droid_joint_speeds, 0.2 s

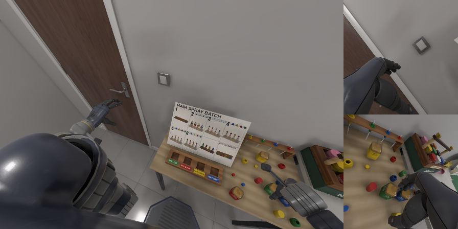R joints 91 64 -118 119 15 -80 83, 367 -371 126, -6 -8 -99, 76 -65 1, 70, tips 15 5 125, 24 89 126, 6 90 125, -10 40 66, -22 39 60. L joints 91 6 -15 114 77 -81 -58, 365 452 293, 71 1 -71, -71 -1 -71, 96, tips 15 12 123, 21 -106 124, 4 -106 125, -13 -107 122, -28 -104 102. Torso joints 732. Base. Camera 104 30 732, 62 26 -74, 39 -92 0

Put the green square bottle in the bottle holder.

[-0.61, 0.10, 0.20, -0.58, 0.15, -0.08, -0.40, 0.27, 0.000, 0.000, 0.000, 0.000, 0.000, 0.000, 0.000, 0.000, 0.000, 0.000, 0.000, 0.000, 0.000, 0.000, 0.000, 0.00, 0.00, 0.00, 0.00, 0.00, 0.00, 0.01, 0.00, 0.000, 0.000, 0.000, 0.000, 0.000, 0.000, 0.000, 0.000, 0.000, 0.000, 0.000, 0.000, 0.000, 0.000, 0.000, -0.002, 0.000, 0.000, 0.00]
